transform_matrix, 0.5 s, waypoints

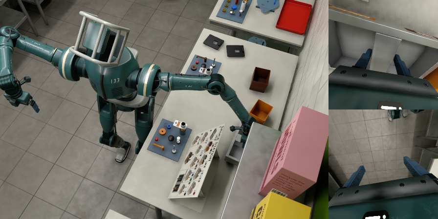R 338 -341 399, 0 0 -100, 0 100 0, 110. L 39 777 53, 2 14 -99, -99 15 0, 64. Base. Camera 884 563 1679, -49 -16 -86, -29 96 -2
right matrix: -1.000 0.001 0.000 0.338 0.001 1.000 0.000 -0.341 0.000 0.000 -1.000 0.399; gripper: 0.110
left matrix: -0.147 -0.989 0.018 0.039 -0.979 0.148 0.139 0.777 -0.141 0.003 -0.990 0.053; gripper: 0.064
base: 0.000 0.000 0.000

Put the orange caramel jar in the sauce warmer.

left matrix: -0.144 -0.990 0.017 0.038 -0.980 0.144 0.139 0.775 -0.140 0.004 -0.990 0.092
